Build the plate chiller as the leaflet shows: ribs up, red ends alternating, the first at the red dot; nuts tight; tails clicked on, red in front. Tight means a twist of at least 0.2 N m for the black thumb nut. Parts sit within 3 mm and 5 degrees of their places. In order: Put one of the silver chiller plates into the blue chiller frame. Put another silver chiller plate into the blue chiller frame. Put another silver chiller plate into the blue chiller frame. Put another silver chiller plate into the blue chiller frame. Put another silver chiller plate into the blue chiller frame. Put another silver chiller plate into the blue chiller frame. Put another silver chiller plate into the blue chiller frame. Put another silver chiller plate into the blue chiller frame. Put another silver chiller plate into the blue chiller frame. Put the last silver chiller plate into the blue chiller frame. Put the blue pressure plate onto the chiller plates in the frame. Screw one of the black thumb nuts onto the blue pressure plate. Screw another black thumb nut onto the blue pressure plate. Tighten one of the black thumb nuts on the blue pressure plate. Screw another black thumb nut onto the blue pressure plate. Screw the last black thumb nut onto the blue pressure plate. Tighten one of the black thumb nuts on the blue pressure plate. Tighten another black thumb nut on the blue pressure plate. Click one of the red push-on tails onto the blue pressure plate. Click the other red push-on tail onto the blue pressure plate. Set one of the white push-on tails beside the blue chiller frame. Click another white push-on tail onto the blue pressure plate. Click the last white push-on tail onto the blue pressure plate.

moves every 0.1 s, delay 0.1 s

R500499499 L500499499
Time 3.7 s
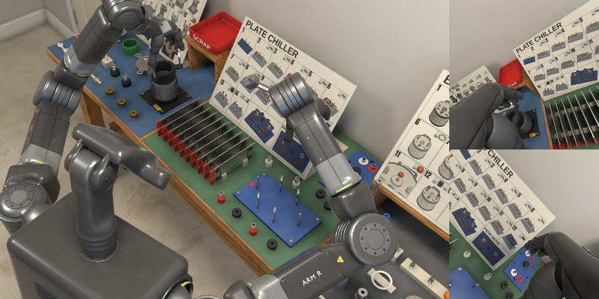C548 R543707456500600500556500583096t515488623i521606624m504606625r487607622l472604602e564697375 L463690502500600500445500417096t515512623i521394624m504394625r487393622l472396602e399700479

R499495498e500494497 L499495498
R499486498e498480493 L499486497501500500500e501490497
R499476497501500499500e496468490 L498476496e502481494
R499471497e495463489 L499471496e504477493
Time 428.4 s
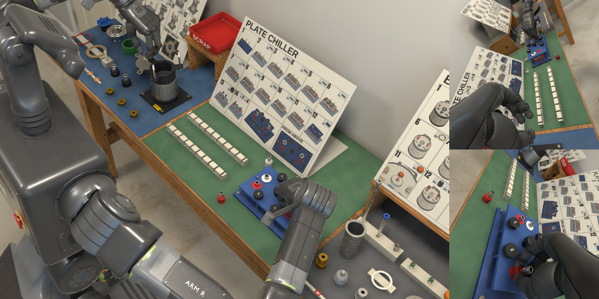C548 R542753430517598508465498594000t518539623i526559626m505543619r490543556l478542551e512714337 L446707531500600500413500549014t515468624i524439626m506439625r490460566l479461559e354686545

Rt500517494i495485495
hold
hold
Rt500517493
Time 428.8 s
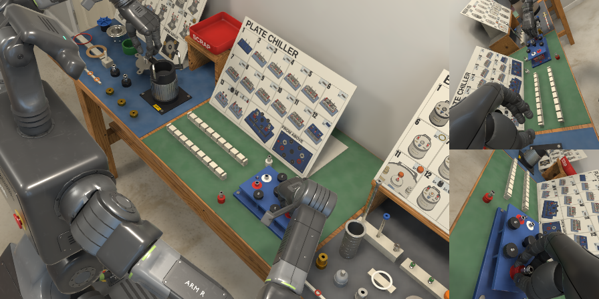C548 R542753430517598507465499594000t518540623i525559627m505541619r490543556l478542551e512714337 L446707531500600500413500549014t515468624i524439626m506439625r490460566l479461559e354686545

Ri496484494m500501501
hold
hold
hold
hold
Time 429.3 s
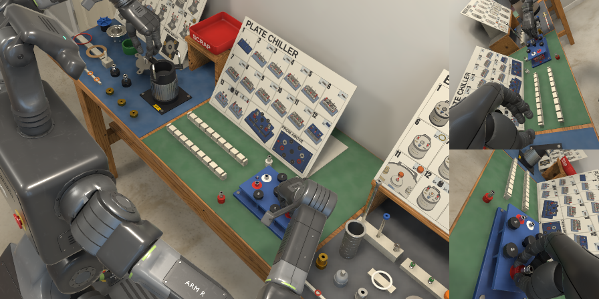C548 R542753430517598507465499594000t518540623i526559626m505541619r490543556l478542551e512714337 L446707531500600500413500549014t515468624i524439626m506439625r490460566l479461559e354686545

hold
hold
hold
hold
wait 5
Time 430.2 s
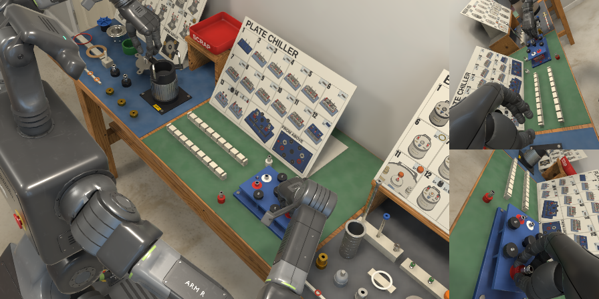C548 R542753430517598507465499594000t518540623i526559626m505541619r490543556l478542551e512714337 L446707531500600500413500549014t515468624i524439626m506439625r490460566l479461559e354686545

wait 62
R498504502t499511496i496489496m500504502r500500501l500499501
R499501501t499502500i498496499m500508503r500499504l501499503
R499501501t499495501i499500499m500511503r500499505l501499504
Rt498492501i499502499m500514504r500499505l501499504
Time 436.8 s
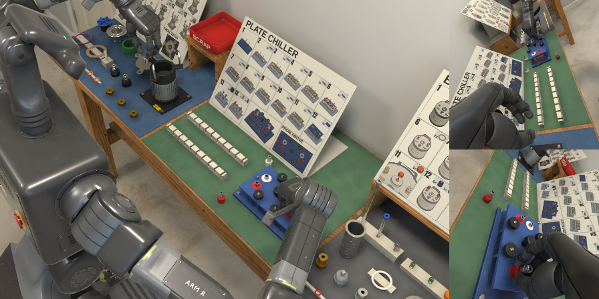C548 R542753430516598507465499594000t517539623i527562627m505546621r490542559l478541553e512714337 L446707531500600500413500549014t515468624i524439626m506439625r490460566l479461559e354686545

Rt498487501i498506499m501516503r500499505l501499504
R498501500t498484501i498512499m501525504r500499504l501499504
R498489500t499489501i498512499m502528506r500499503l501499503
R494475502500499501500t500495500i498509499m502530506r500500502l500500502
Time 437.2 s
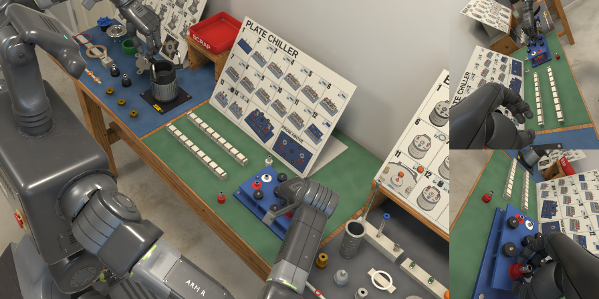C548 R542751430516598507465498594030t515523625i524571625m505564623r490540564l479539558e512714337 L446707531500600500413500549014t515468624i524439626m506439625r490460566l479461559e354686545

R481465510499496502500i499503500l500500501
R468463517498493503500i500498500m500499500r500500501l500500501
R458475522497490504500m499492500e512500522
R454488523497489504500i500497500
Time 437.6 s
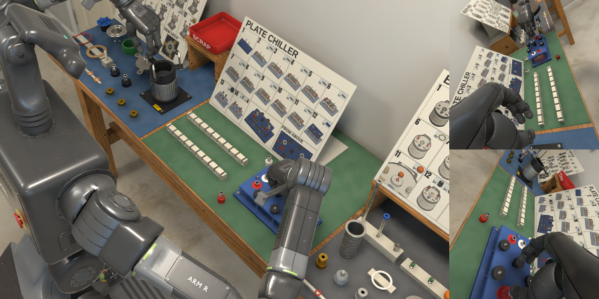C548 R531739436511599506457499590037t515523624i524573625m507576625r490540566l479539559e516712342 L446707531500600500413500549014t515468624i524439626m506439625r490460566l479461559e354686545

R450497524496489505500m500496500
R450502524497489505500
R453513523497489505500m500499500
R457524521497490504500
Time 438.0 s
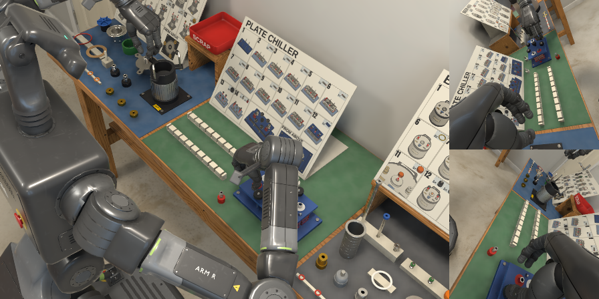C548 R510740446504600503443500582034t515522624i523571625m506572625r490540566l479539560e519717354 L446707531500600500413500549014t515468624i524439626m506439625r490460566l479461559e354686545

R464532517498492504500
R474533513499494503500
R484527507
R490518503500498501500
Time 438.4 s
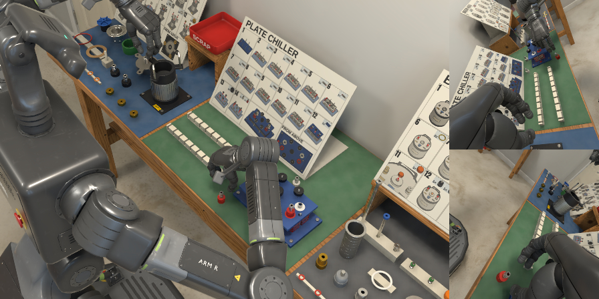C548 R498753452500600500436500577034t515523624i523571625m506571625r490540566l479539560e517725361 L446707531500600500413500549014t515468624i524439626m506439625r490460566l479461559e354686545

R495510500
R499505500
R500502500
hold
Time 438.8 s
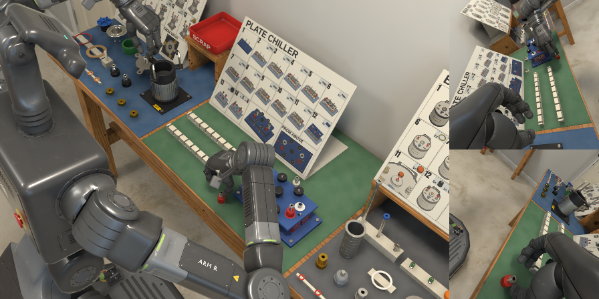C548 R497756453500600500435500576034t515523624i523571625m506571625r490540566l479539560e517727362 L446707531500600500413500549014t515468624i524439626m506439625r490460566l479461559e354686545

hold
hold
R501508498
R501516498500500499500
R501521498
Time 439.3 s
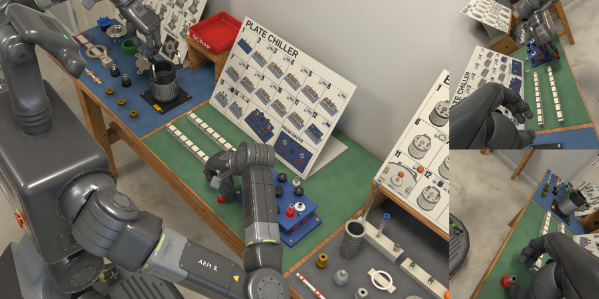C548 R497759452500600500435500576034t515523624i523571625m506571625r490540566l479539560e516728361 L446707531500600500413500549014t515468624i524439626m506439625r490460566l479461559e354686545

R501519499
R501517499
R500513499
R500508499
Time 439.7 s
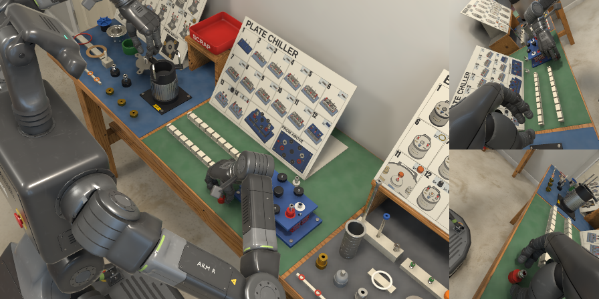C548 R498766452500600500435500576034t515523624i523571625m506571625r490540566l479539560e514730360 L446707531500600500413500549014t515468624i524439626m506439625r490460566l479461559e354686545

R500504499
hold
hold
hold
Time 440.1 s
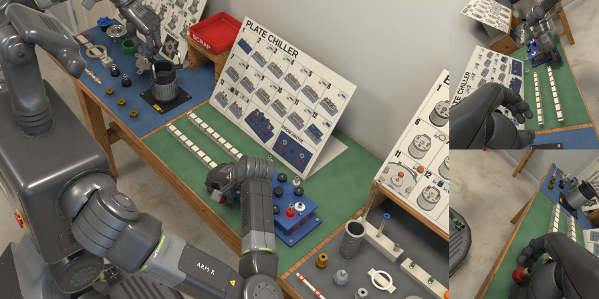C548 R498768452500600500435500576034t515523624i523571625m506571625r490540566l479539560e514731360 L446707531500600500413500549014t515468624i524439626m506439625r490460566l479461559e354686545

R500501501500500501500
R500502502
R500501501500499501500
hold
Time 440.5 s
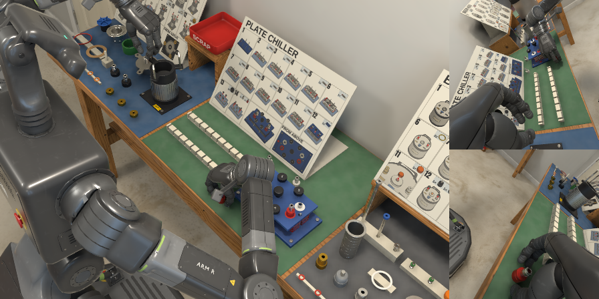C548 R498769453499600500435500576034t515523624i523571625m506571625r490540566l479539560e514731360 L446707531500600500413500549014t515468624i524439626m506439625r490460566l479461559e354686545

R500499499500500500500
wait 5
R500500499
hold
hold
R500499499
hold
Rt500504500i500496500m500495500
hold
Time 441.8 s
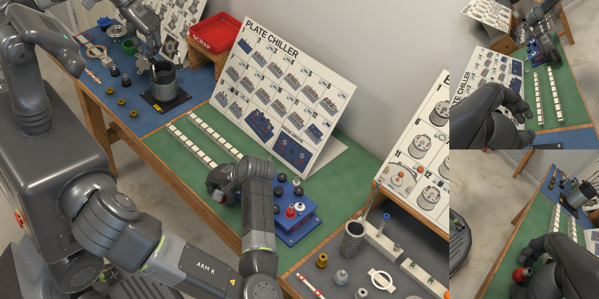C548 R498769453499600500435500576033t515523624i523571625m506570625r490540566l479539560e514731360 L446707531500600500413500549014t515468624i524439626m506439625r490460566l479461559e354686545

Rt500504500i500496500m500495500
Rt500504500i500496500m500495500
Rt500504500i500496500m500495500
Rt499504500i500496500m500495500
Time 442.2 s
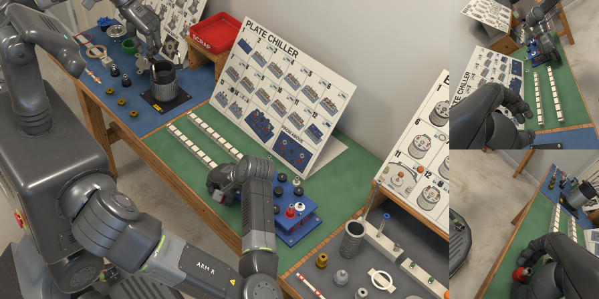C548 R498769453499600500435500576021t516528624i523565625m506564625r490540566l479539560e514731360 L446707531500600500413500549014t515468624i524439626m506439625r490460566l479461559e354686545

Rt499504500i500496500m500495500
Rt500504500i500496500m500495500
Rt500504500i500496500m500495500
Rt500501500i500499500m500499499
Rt501509497i499497498m500496497r500500499l500500499
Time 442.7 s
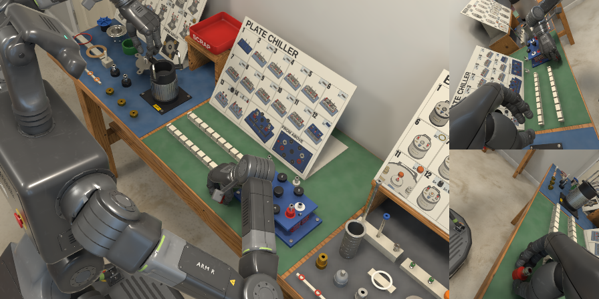C548 R498769453499600500435500576014t515531625i524562626m506559626r490540566l479539560e514731360 L446707531500600500413500549014t515468624i524439626m506439625r490460566l479461559e354686545

Rt502517494i499493497m500492496r500500497l501500497
Rt502522492i499491497m499490496
Rt502520493i499490497m499490496r500500497
Rr500500497l501500497
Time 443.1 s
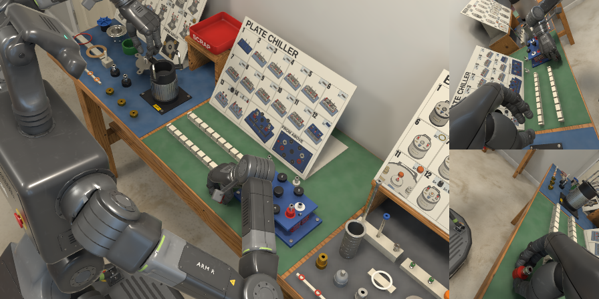C548 R498769453499600500435500576011t515534624i524561625m506559625r490540563l479539557e514731360 L446707531500600500413500549014t515468624i524439626m506439625r490460566l479461559e354686545

Ri498490497m500490495
Rt500512496i498493498m500493497r500500497
Rr500500497l500500498
Rl500500498
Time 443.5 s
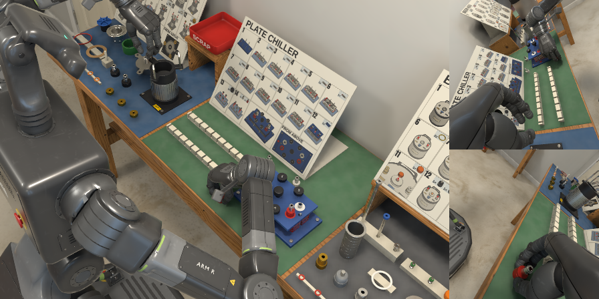C548 R498769453499600500435500576011t516534624i524561625m506558625r491540560l480539554e514731360 L446707531500600500413500549014t515468624i524439626m506439625r490460566l479461559e354686545

Rr499501497
hold
Rl500501499
R500493499
R500481499
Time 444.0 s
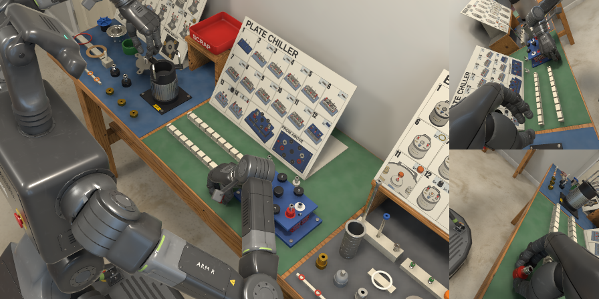C548 R498769453499600500435500576012t515533624i524561625m505558625r490541557l479540552e514731360 L446707531500600500413500549014t515468624i524439626m506439625r490460566l479461559e354686545

R503468499500499500500r500502499l500501499
R509457500500498500500
R520457501500496500500
R533468501500493500500t500514496l500501500
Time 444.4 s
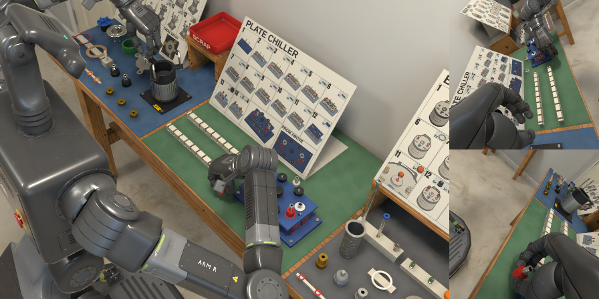C548 R501755453500600500434500575012t515533624i524561625m505558625r490542556l478541551e518725363 L446707531500600500413500549014t515468624i524439626m506439625r490460566l479461559e354686545

R540480501500491500500
R541491501500491500500t499513496
R534498501500493500500
R522502501500496499500
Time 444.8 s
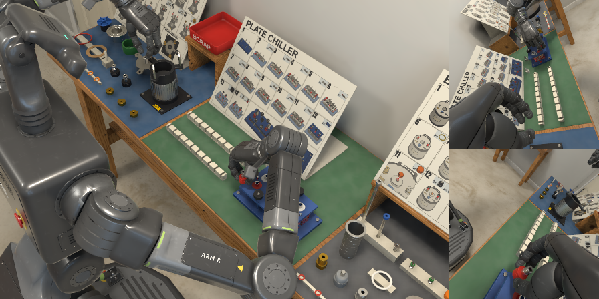C548 R517748454499600500425500566012t515533624i524561625m505559625r490543556l478542551e521721369 L446707531500600500413500549014t515468624i524439626m506439625r490460566l479461559e354686545

R511503501500498499500
R504503501
hold
hold
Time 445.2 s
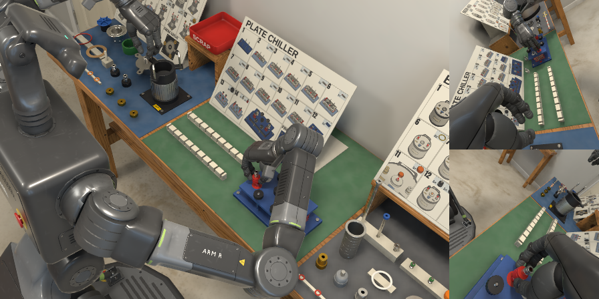C548 R521750454500600500423500564012t515533624i524561625m505559625r490543556l478542551e521721371 L446707531500600500413500549014t515468624i524439626m506439625r490460566l479461559e354686545

hold
R500500499501500500500
R501502500
R502503500502500501500
R501503500502500502500
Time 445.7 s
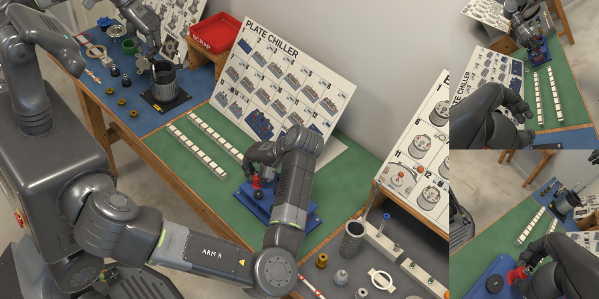C548 R521751455499600501423499564012t515533624i524561625m505559625r490543556l478542551e521721371 L446707531500600500413500549014t515468624i524439626m506439625r490460566l479461559e354686545

R502503500502500501500
R502502501
R500501501
R498501500
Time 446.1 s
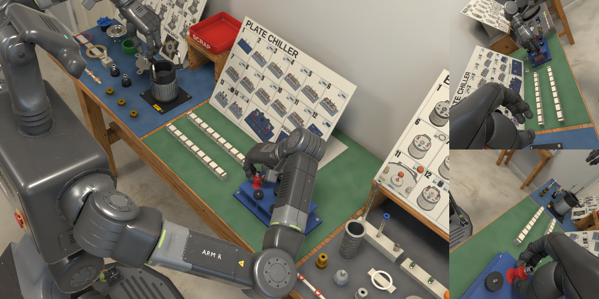C548 R522752455498600503423497564012t514533624i524561625m505559625r490543556l478542551e520722371 L446707531500600500413500549014t515468624i524439626m506439625r490460566l479461559e354686545

R497501499t500514495m500492496
R497501497t501516494i499492497m500491496
R499502496t502518494i498491497
R500502496t502519493i498491497m500490495
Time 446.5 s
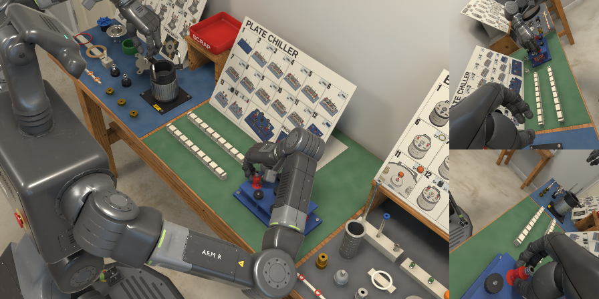C548 R521752455498600503423497564011t514534624i524560625m505559625r490543556l478542551e520722370 L446707531500600500413500549014t515468624i524439626m506439625r490460566l479461559e354686545

R502502497
R503502498
R503502500
R501502501
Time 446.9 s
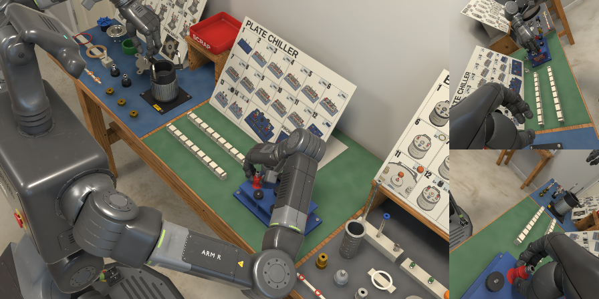C548 R522752455498600503423497564011t515534623i523561625m505559625r490543556l478542551e520722370 L446707531500600500413500549014t515468624i524439626m506439625r490460566l479461559e354686545

R500502501t501517494i498489496m500489495
R499501500
R498502499
R498502498
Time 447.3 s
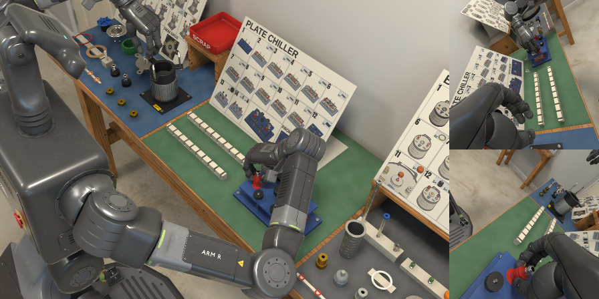C548 R522752455498600503423497564011t515534624i523561625m506558625r490543556l478542551e520722371 L446707531500600500413500549014t515468624i524439626m506439625r490460566l479461559e354686545

R499503497
R500504498
R501506498
R501507498
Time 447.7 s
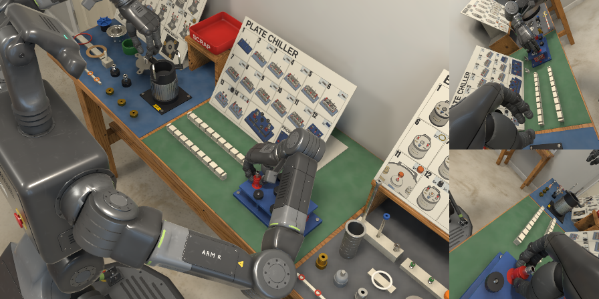C548 R522752455499600503423497564011t515534623i523561625m506558625r490543556l478542551e520723370 L446707531500600500413500549014t515468624i524439626m506439625r490460566l479461559e354686545

R500499499500500500500
hold
R500500498
R500500498
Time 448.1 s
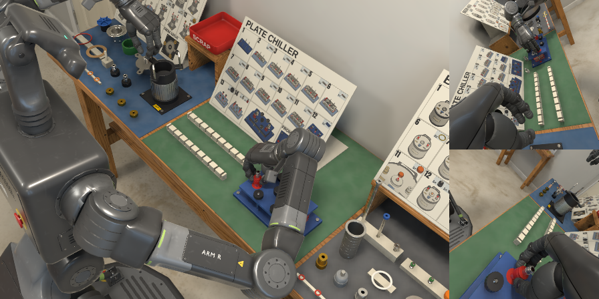C548 R522752455498600503423497564011t515534624i523561625m506558625r490543556l478542551e520722370 L446707531500600500413500549014t515468624i524439626m506439625r490460566l479461559e354686545

hold
hold
R500499498
R501498498
R501497498
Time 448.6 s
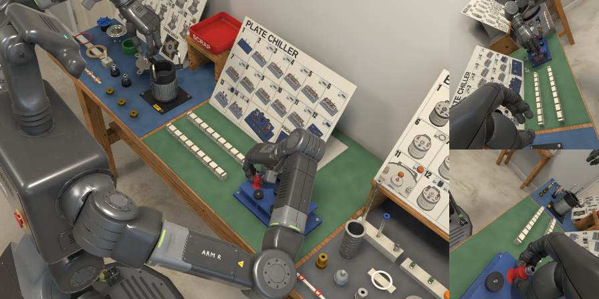C548 R522752455498600503423497564011t515533624i523560625m506558625r490543556l478542551e520722370 L446707531500600500413500549014t515468624i524439626m506439625r490460566l479461559e354686545

R500496499t499512497i499493498m500493497
hold
Rt499513496
Ri499494498
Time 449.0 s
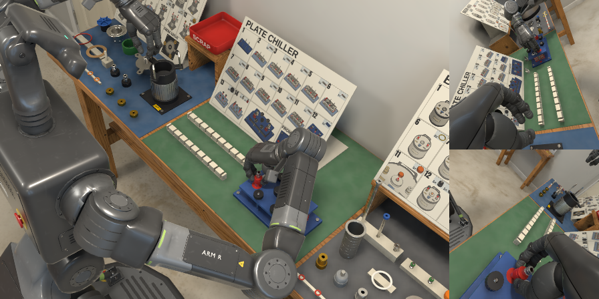C548 R522751455498600503423497564012t514532624i523560625m506558625r490543556l478542551e520722370 L446707531500600500413500549014t515468624i524439626m506439625r490460566l479461559e354686545

hold
hold
hold
R499500499501500500500
R498500499503500500500
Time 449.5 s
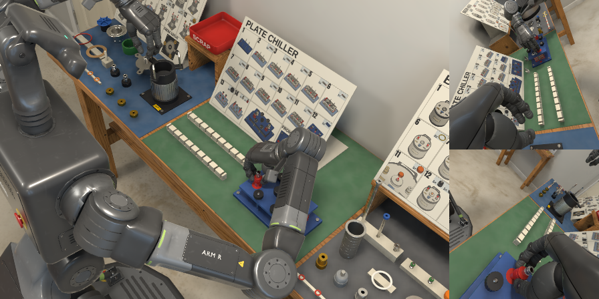C548 R522751455498600504423497564012t514533624i524560625m506558625r490543556l478542551e520722370 L446707531500600500413500549014t515468624i524439626m506439625r490460566l479461559e354686545

R498500499503500500500
R500501500
R500501501t501514496
R498501501
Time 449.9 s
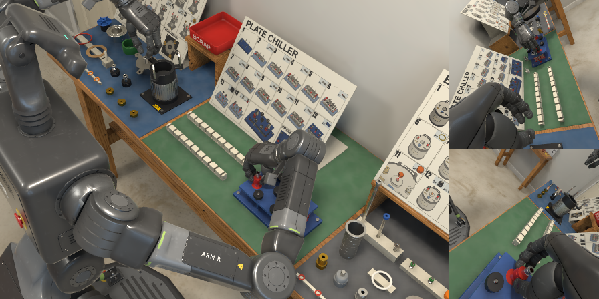C548 R522752455498600506423495564012t514533624i524560625m506558625r490543556l478542551e520723369 L446707531500600500413500549014t515468624i524439626m506439625r490460566l479461559e354686545

R496500499
R497501497t502516495i498493498
R499501495t502518494i498492497m500491496
R501501495t503520493i498491497m500490495
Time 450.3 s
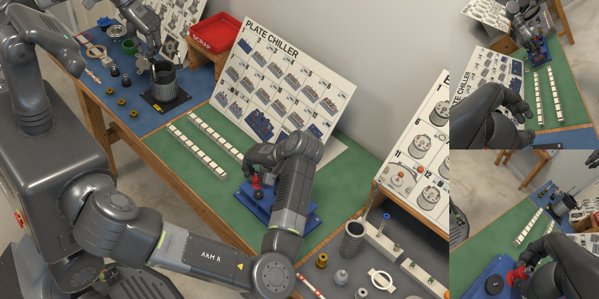C548 R521752455499600506423495564011t514533624i523560625m506558625r490543556l478542551e520723369 L446707531500600500413500549014t515468624i524439626m506439625r490460566l479461559e354686545

R503501496
R504501498t502519493
R503501501
R501501503
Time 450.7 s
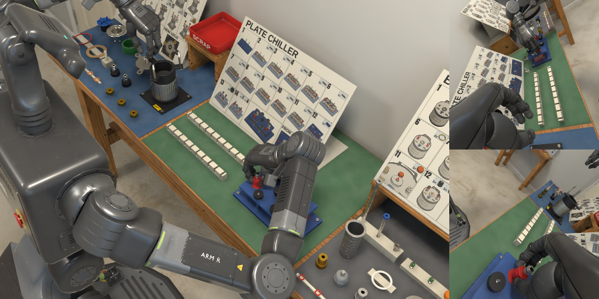C548 R522752455498600506423495564011t515533624i523561625m506558625r490543556l478542551e520723369 L446707531500600500413500549014t515468624i524439626m506439625r490460566l479461559e354686545

R498499502t500513496i499493498m500493497
R497499502t500515495i499492497
R496499501t501518494i499491497m500492496
R496500499t501520493i498491497m500491496
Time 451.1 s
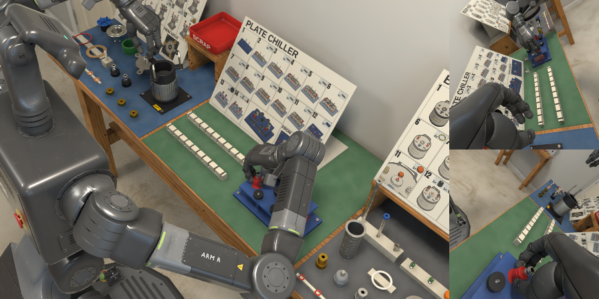C548 R521753455499600506423495564012t514532624i524559624m506558625r490543556l478542551e520723369 L446707531500600500413500549014t515468624i524439626m506439625r490460566l479461559e354686545

R498499497t502521492
R499499497
R501499498
R502500499
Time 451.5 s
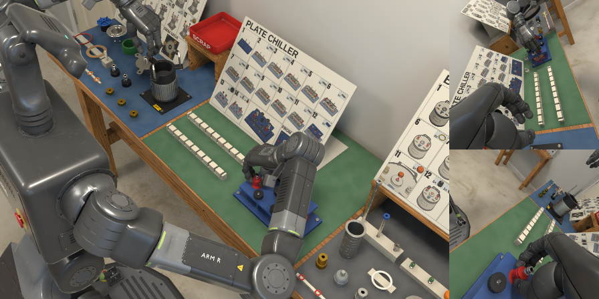C548 R522753454499600506423495564011t514533624i524560625m507558625r490543556l478542551e520723368 L446707531500600500413500549014t515468624i524439626m506439625r490460566l479461559e354686545

R502500500
R499501501
R498503500t501516495i498492497m499492496
R498504500t501513496i499493498m499493497
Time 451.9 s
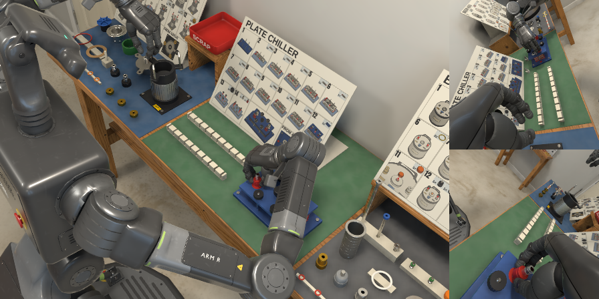C548 R522754455498600506423495564011t515533624i524560625m507558625r490543556l478542551e519724369 L446707531500600500413500549014t515468624i524439626m506439625r490460566l479461559e354686545

R499503500t501515495i498492497m499493496
R499502500t501514496i499494498m500494497
R498503499t501514495i499495498m500493497
R498504499t502516495i499494498m500492497
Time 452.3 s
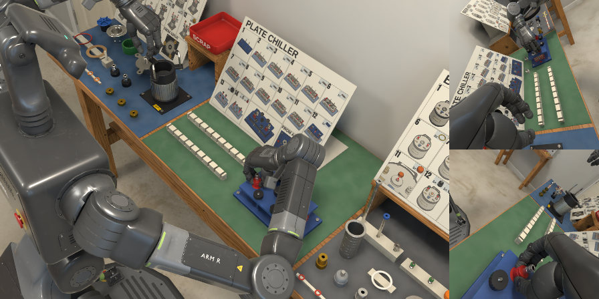C548 R522754455499600506423495564006t515536623i524558624m506557624r490543556l478542551e519724368 L446707531500600500413500549014t515468624i524439626m506439625r490460566l479461559e354686545

R498505499t502517494i498493498m500491496
R498506500
R497505500t502517494i498492497m500492496
R496504500
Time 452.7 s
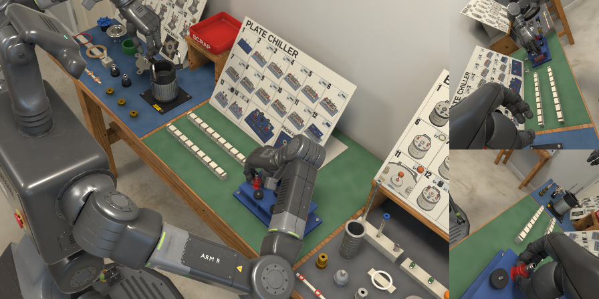C548 R522755455499600507424495564004t516538623i524559625m505554624r490543556l478542551e519724368 L446707531500600500413500549014t515468624i524439626m506439625r490460566l479461559e354686545

R496503500
R496501500i497490497
hold
Rm501496499
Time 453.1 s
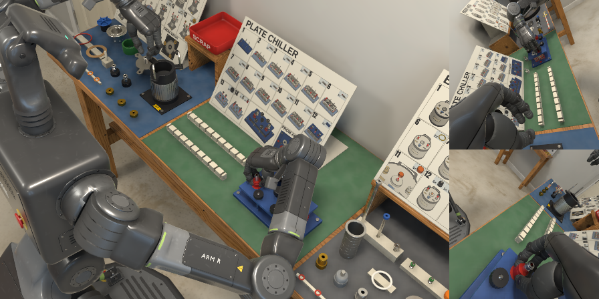C548 R523754455499600506424495564001t516539623i526560625m505550622r490543556l478542551e519724368 L446707531500600500413500549014t515468624i524439626m506439625r490460566l479461559e354686545

Rt502516494
Rt501517494
Ri496488496m500497499
Rt501518493
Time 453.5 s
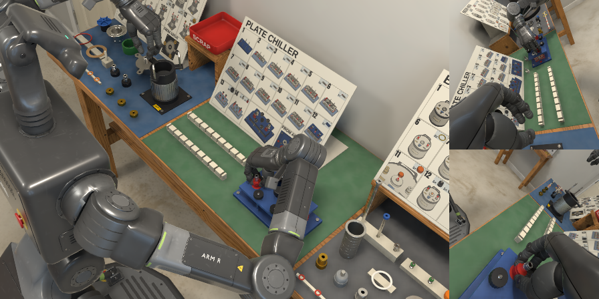C548 R523754455499600506424495564000t517539623i526561626m505546621r490543556l478542551e519724368 L446707531500600500413500549014t515468624i524439626m506439625r490460566l479461559e354686545

Ri496487496
hold
hold
Ri496486495m500499500
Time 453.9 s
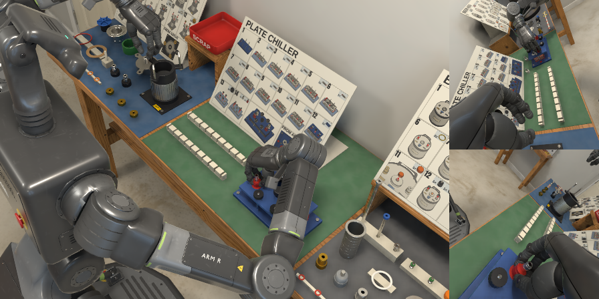C548 R523754455499600507424495564000t517539623i526561626m505545621r490543556l478542551e519724368 L446707531500600500413500549014t515468624i524439626m506439625r490460566l479461559e354686545

hold
hold
hold
hold
